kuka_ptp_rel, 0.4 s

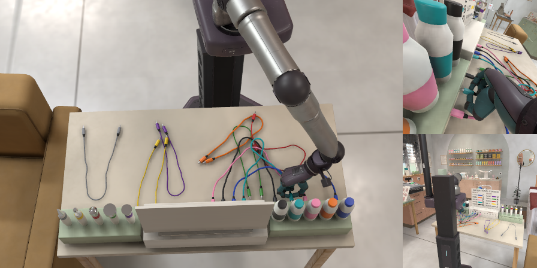R joints -11 90 24 70 98 -67 12, 556 88 837, 36 -9 -93, -24 -97 0, 1, tips 16 35 106, 19 56 108, 6 45 63, -10 43 55, -22 42 50. Torso joints 914. Base. Camera 1097 -319 2581, -44 8 -90, 22 98 -1

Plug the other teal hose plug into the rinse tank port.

PTP_REL {A1 0.14, A2 0.22, A3 -0.05, A4 -0.52, A5 -0.02, A6 0.07, A7 -0.42}
GRIP(0.0)
